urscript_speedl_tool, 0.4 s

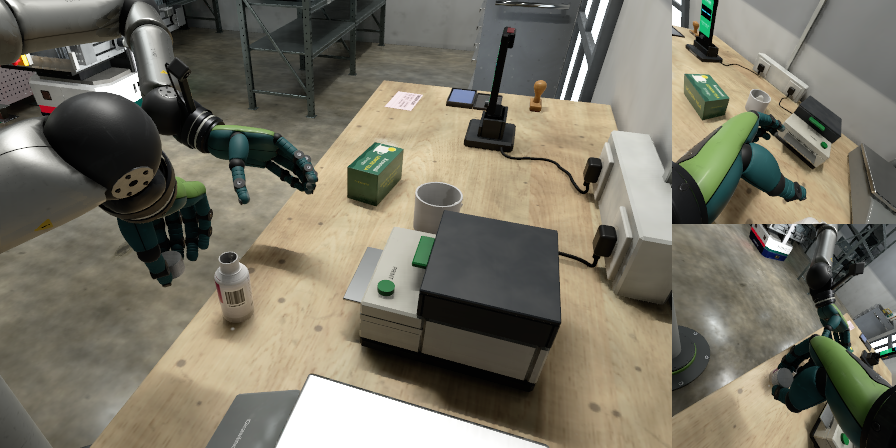R -194 339 390, 0 100 0, -17 0 98, 21, tips 15 29 124, 20 65 125, 5 64 125, -12 60 121, -27 62 109. L -88 352 571, 43 42 -80, -88 -2 -48, 90, tips 15 6 124, 21 -99 125, 4 -99 125, -13 -100 122, -28 -98 105. Camera 502, -1 59 81, 100 1 0

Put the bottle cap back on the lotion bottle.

speedl(in_tool([0.000, 0.000, 0.000, 0.00, 0.00, 0.00]), a=5) # right
rq_move(240) # right
set_thumb([0.000, 0.000, 0.000]) # right
set_index([0.000, 0.000, 0.000]) # right
set_middle([0.000, 0.000, 0.000]) # right
set_ring([0.000, 0.000, 0.000]) # right
set_little([0.000, 0.000, 0.000]) # right
speedl(in_tool([-0.050, 0.157, 0.036, -0.60, 0.07, 0.30]), a=5) # left
rq_move(34) # left
set_thumb([0.000, -0.007, 0.000]) # left
set_index([0.000, 0.006, 0.000]) # left
set_middle([0.000, 0.005, 0.000]) # left
set_ring([0.000, 0.008, 0.000]) # left
set_little([0.000, 0.003, 0.001]) # left
